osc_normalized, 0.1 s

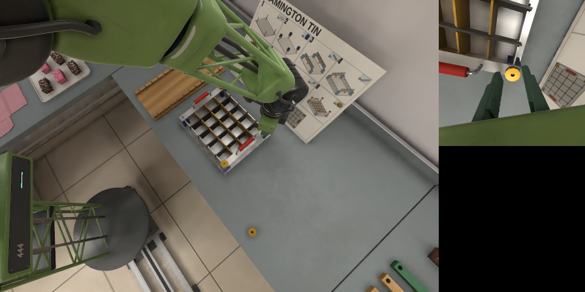R 967 77 924, 0 0 -100, 63 77 0, 34. Base. Camera 781 -144 1556, 3 32 -95, 95 -30 -7

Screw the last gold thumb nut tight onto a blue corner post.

[-0.002, -0.009, 0.067, 0.000, 0.000, 0.000, 0.34, 0.000, 0.000, 0.000]
